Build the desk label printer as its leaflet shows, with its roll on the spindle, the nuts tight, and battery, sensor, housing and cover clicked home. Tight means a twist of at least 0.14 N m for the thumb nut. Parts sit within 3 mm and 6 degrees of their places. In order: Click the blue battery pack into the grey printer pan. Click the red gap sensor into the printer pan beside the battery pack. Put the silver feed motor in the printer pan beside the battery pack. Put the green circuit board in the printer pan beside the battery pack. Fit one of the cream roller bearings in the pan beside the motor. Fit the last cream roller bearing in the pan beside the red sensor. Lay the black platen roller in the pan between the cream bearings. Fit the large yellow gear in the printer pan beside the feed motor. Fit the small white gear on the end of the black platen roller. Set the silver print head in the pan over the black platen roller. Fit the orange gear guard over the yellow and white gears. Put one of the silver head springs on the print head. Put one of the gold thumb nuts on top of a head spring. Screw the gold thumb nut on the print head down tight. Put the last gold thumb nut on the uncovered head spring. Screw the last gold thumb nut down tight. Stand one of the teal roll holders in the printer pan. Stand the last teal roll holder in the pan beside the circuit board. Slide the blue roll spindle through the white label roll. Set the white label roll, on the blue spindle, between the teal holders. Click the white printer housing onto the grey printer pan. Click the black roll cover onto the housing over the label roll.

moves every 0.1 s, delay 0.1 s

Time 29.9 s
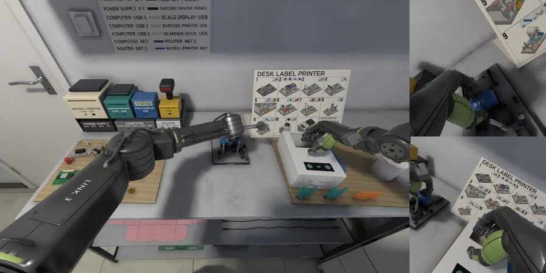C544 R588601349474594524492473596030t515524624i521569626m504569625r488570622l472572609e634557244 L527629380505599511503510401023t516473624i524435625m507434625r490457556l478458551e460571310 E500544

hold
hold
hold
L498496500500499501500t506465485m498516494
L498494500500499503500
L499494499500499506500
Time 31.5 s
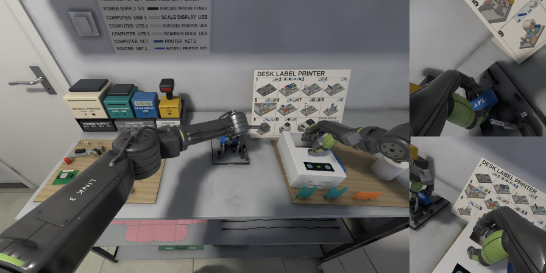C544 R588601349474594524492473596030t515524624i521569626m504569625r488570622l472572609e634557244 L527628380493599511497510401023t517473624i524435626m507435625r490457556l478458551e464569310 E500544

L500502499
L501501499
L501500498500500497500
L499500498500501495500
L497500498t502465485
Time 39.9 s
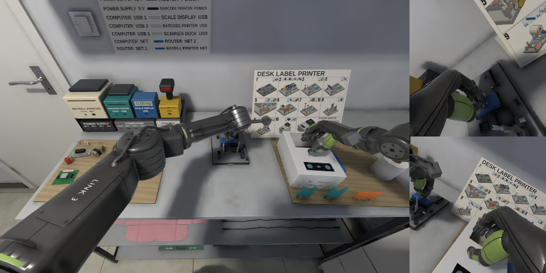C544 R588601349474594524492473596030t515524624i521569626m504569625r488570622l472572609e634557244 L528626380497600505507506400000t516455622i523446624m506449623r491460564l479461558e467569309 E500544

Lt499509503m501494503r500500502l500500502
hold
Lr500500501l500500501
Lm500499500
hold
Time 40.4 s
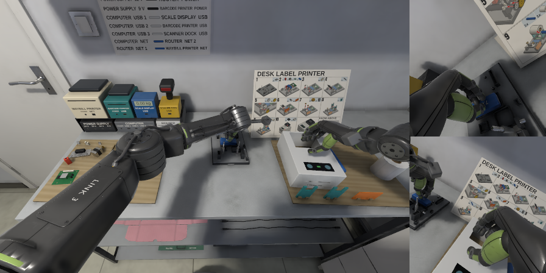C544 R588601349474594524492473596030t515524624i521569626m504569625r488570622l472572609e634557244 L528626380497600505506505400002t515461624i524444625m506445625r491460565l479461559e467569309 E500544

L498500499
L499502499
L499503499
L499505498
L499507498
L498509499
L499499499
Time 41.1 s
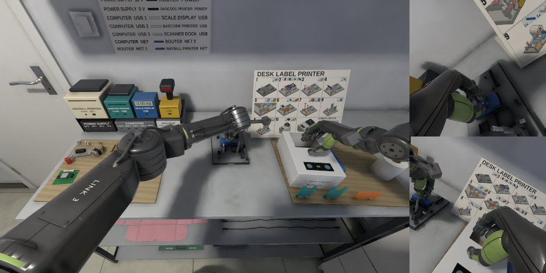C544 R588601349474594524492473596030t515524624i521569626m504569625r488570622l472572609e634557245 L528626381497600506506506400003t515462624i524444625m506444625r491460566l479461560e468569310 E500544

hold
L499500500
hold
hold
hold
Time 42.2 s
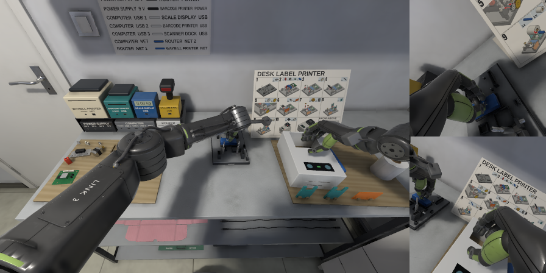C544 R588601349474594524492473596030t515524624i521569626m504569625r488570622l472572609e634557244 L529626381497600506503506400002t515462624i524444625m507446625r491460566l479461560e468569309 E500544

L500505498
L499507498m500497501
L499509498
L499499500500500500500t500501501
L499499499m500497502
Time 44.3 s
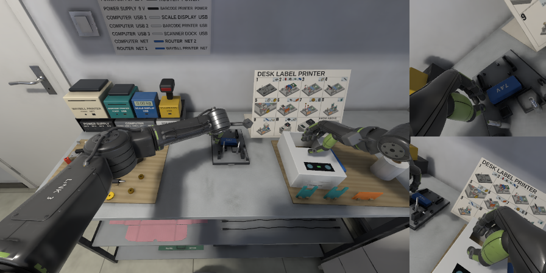C544 R588601349474594524492473596030t515524624i521569626m504569625r488570622l472572609e634557244 L514628379498600505501505400003t515462625i524444625m506444626r491460566l479461560e449572311 E500544

L502500499
L503498500e506496500
L503498500
L502499500
L501499500
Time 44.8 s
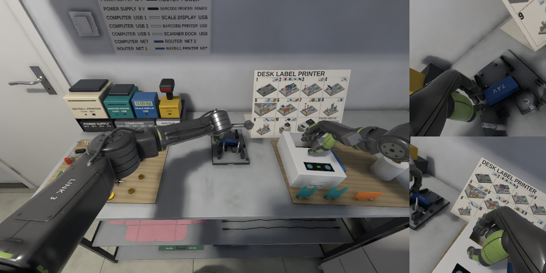C544 R588601349474594524492473596030t515524624i521569626m504569625r488570622l472572609e634557244 L515629379498600505502505400003t515462625i524444625m506444626r491460566l479461560e451572311 E500544

hold
L500498499
hold
hold
L497497499499501499500
L496495498
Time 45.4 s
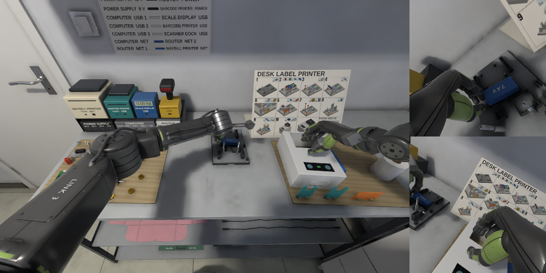C544 R588601349474594524492473596030t515524624i521569626m504569625r488570622l472572609e634557244 L516629379498600505501505400003t515462625i524444625m506444626r491460566l479461560e452572311 E500544

L499489499
L506485500
L518489501
L526496500
L524501499
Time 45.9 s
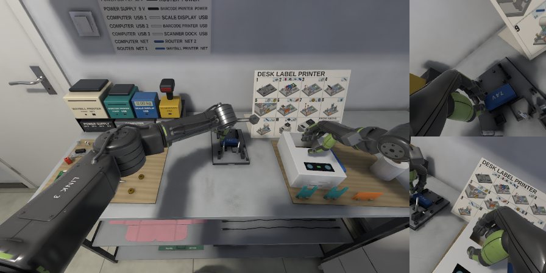C544 R588601349474594524492473596030t515524624i521569626m504569625r488570622l472572609e634557244 L521625380499600504501504400003t515462625i524444625m506444626r491460566l479461560e455570311 E500544

L517502499500500500500
L508501499
hold
hold
hold
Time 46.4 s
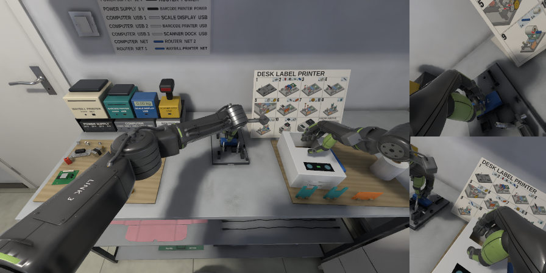C544 R588601349474594524492473596030t515524624i521569626m504569625r488570622l472572609e634557244 L527626380499600504501504400003t515462625i524444625m506444626r491460566l479461560e464570310 E500544

hold
L499500499
L499501499
L499503499
L498505499
L498506499t501500499
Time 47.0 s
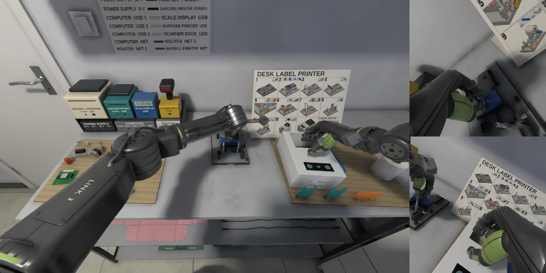C544 R588601349474594524492473596030t515524624i521569626m504569625r488570622l472572609e634557244 L527626380499600504501504400003t515463625i524444625m506444625r491460566l479461560e464570310 E500544

L498508499t501499499
L499509500
L500509499
L499499499
Lt502497500
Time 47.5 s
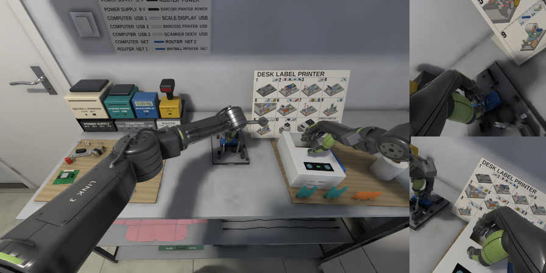C544 R588601349474594524492473596030t515524624i521569626m504569625r488570622l472572609e634558245 L527627381499600504501504400004t514464624i524444625m506444625r491460566l479461560e465571310 E500544

Lt501499500
hold
hold
hold
L499496499
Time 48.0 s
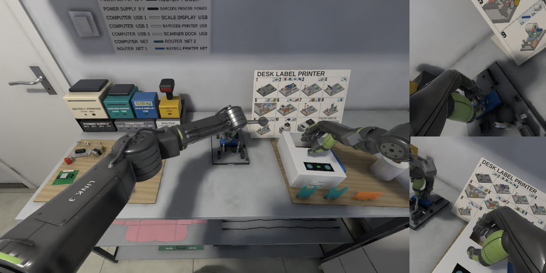C544 R588601349474594524492473596030t515524624i521569626m504569625r488570622l472572609e634557244 L527627380499600504501504400003t515462624i524444625m506444626r491460566l479461560e464571309 E500544

L499493499t500501500
L497485498
L494479497501500499500
L489472494
L483467491501499498500t500506500i500494500m500494500
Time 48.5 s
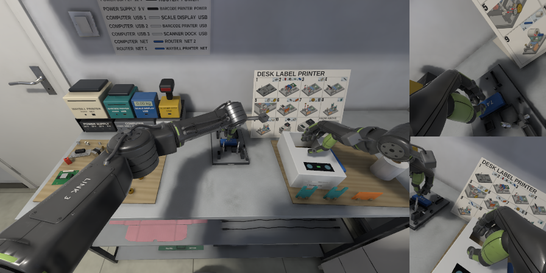C544 R588601349474594524492473596030t515524624i521569626m504569625r488570622l472572609e634557244 L526623380499600504501504400003t515462624i524444625m506444626r491460566l479461560e461569310 E500544

L475465487502498497500t500513500i500487500m500487500
L466469484503498497500e455488504
L460474481503499496500e448491500
L456480478503499496500e446497495
L453485477503498497500e448499491
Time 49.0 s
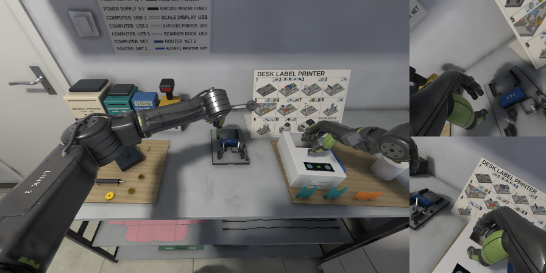C544 R588601349474594524492473596030t515524624i521569626m504569625r488570622l472572609e634557244 L512606373505599509503509400028t515474624i524432625m506432626r491460566l479461560e439563313 E500544

L452489476502498497500e447500486
L452493476502499497500e448501482
L451497476502499497500e448503477
L451500476502499497500e451505473
L451502476503498497500e451504468
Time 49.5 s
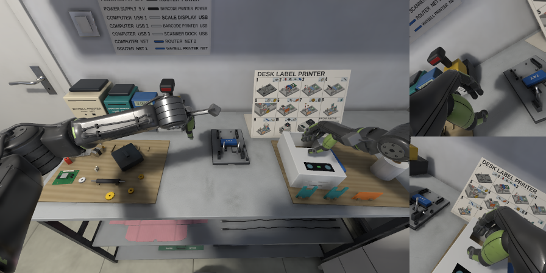C544 R588601349474594524492473596030t515524624i521569626m504569625r488570622l472572609e634557244 L486601360511598515507515401029t515475624i524431625m506431626r491460566l479461560e410564304 E500544

L451504476503498497500e452503463
L451505475503499497500e455502458
L452507476503499496500e456500452
L453509477503499496500
L458510479503499497500
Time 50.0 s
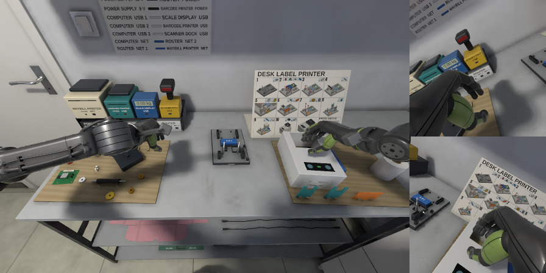C544 R589601349474594524492473596030t515524624i521569626m504569625r488570622l472572609e634557244 L460603348517596522511520403029t515475624i524431625m506431626r491460566l479461560e384565283 E500544

L466510483503499497500
L476509488503499498500
L485506491
L493503495
L497500499500500499500
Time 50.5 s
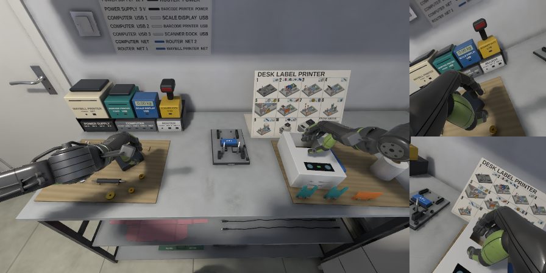C544 R589601349474594524492473596030t515524624i521569626m504569625r488570622l472572609e635557245 L445608340521594527513525404029t515475624i524431625m506431626r491460566l479461560e373564263 E500544

L499499500
hold
B500500499
B500500490
B500500473
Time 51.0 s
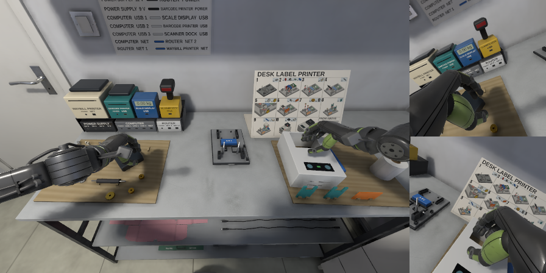C544 R589601349474594524492473596030t515524624i521569626m504569625r488570622l472572609e635557245 L444608340522594527514524404029t515475624i524431625m506431626r491460566l479461560e372564261 E500544

B500500456
B499500445
B499500441
B500500445
B500499456
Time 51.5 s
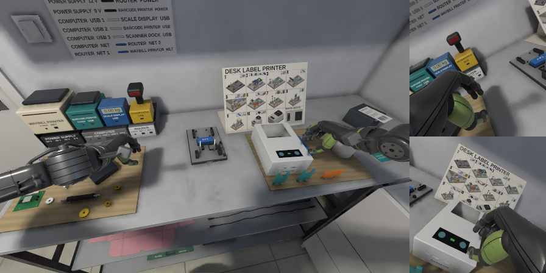C544 R589601349474594524492473596030t515524624i521569626m504569625r488570622l472572609e634557248 L444608340521594527514524404029t515475624i524431625m506431626r491460566l479461560e371564259 E500544

B500499472
hold
hold
hold
hold
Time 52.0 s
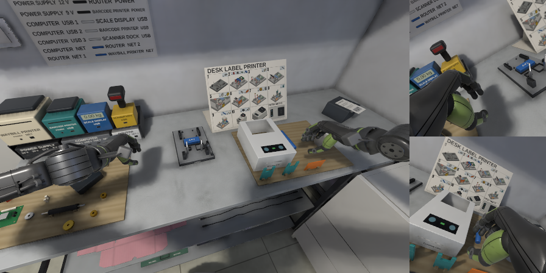C544 R588601349474594524492473596030t515524624i521569626m504569625r488570622l472572609e635557245 L444608340521594527514524404029t515475624i524431625m506431626r491460566l479461560e372564262 E500544

hold
hold
L499496499
L497492498500501500500
L489489497499503501500
L480488496498504502500t500506500i500494500m500494500
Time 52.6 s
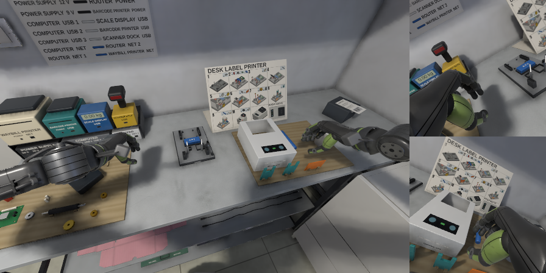C544 R589601349474594524492473596030t515524624i521569626m504569625r488570622l472572609e635557245 L443607340522594527513524404029t515475624i524431625m506431626r491460566l479461560e372563261 E500544

L468489493497506502500t500515500i500485500m500485500
L458491491497508503500
L452494489496509503500t500510500
L449495488496509503500
L447495489497509504500
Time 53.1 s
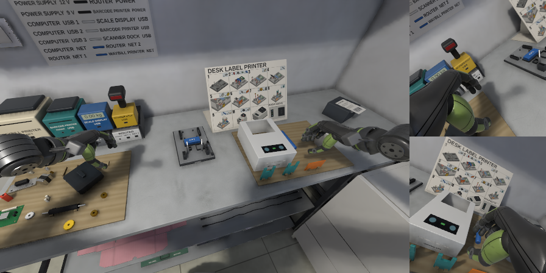C544 R589601349474594524492473596030t515524624i521569626m504569625r488570622l472572609e635557245 L422602335520597517498518402059t515490624i524416625m506416626r491460566l479461560e368555244 E500544

L447496489498508504500
L447497489497508503500
L448498488497508503500
L449499488498508504500
L448500488498508504500e500502492
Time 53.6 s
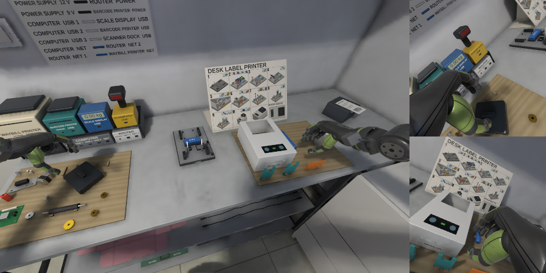C544 R589601349474594524492473596030t515524624i521569626m504569625r488570622l472572609e635557245 L393601330515598510483513402060t515491624i524416625m506416626r491460566l479461560e367550228 E500544

L448501489497508504500
L449503489498508504500
L449506489498508504500
L449508489498508504500
L451512489498509505500
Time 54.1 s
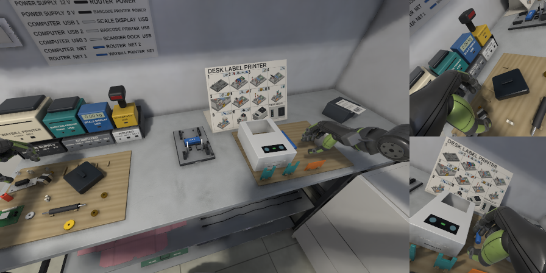C544 R589601349474594524492473596030t515524624i521569626m504569625r488570622l472572609e635557245 L364603324510599505468508406060t515491624i524416625m506416626r491460566l479461560e368551227 E500544

L453516490498509505500
L457522491498508505500
L461527492498508505500
L469528493499507505500
L478525495499506504500
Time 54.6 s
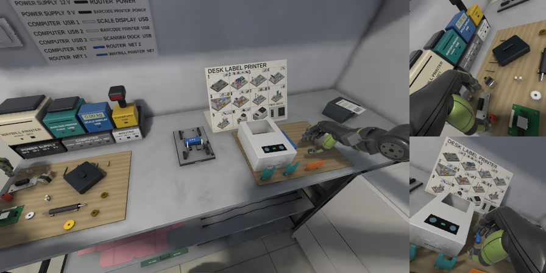C544 R589601349474594524492473596030t515524624i521569626m504569625r488570622l472572609e635557245 L339615319503600500453501412060t515491624i524416625m506416626r491460566l479461560e367554239 E500544

L487518496
L494511498500502502500
L498504499
L500500499
hold
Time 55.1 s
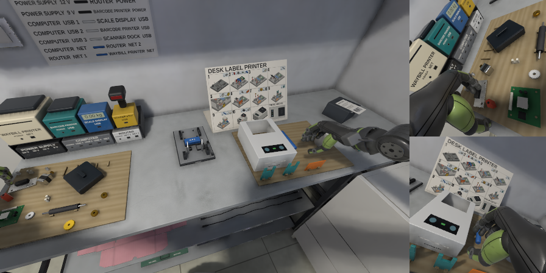C544 R589601349474594524492473596030t515524624i521569626m504569625r488570622l472572609e635557245 L334623317499600500448499415060t515491624i524416625m506416626r491460566l479461560e368558246 E500544

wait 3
L502499500
hold
L502498500
hold
hold
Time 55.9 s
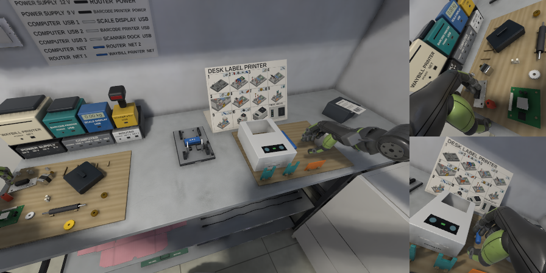C544 R589601349474594524492473596030t515524624i521569626m504569625r488570622l472572609e635557245 L334623318499600500448499414060t515491624i524416625m506416626r491460566l479461560e368557246 E500544

hold
Li500498500
Lt500505501i498493501m499511496
Lt500512501i495486501m499531480
Lt500518499i494483499m499537462
Lt500516498i493487497m500527459
Li498493498m500509472
